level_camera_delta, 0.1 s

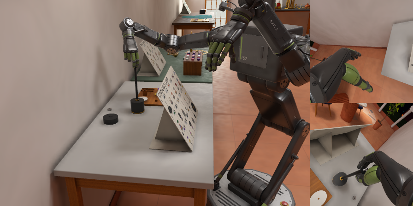R -122 432 1531, 1 100 0, 21 0 -98, 15, tips 15 31 124, 24 62 125, 6 62 125, -10 40 66, -21 39 60. L 211 273 950, 0 100 0, 82 0 57, 96, tips 15 12 123, 21 -106 124, 4 -106 125, -13 -107 122, -28 -104 102. Base. Camera 708, -1 40 92, 100 3 0

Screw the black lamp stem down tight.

R500500501500500501492t500504500i500495500m500495500l500500500 L500499501 B500500500
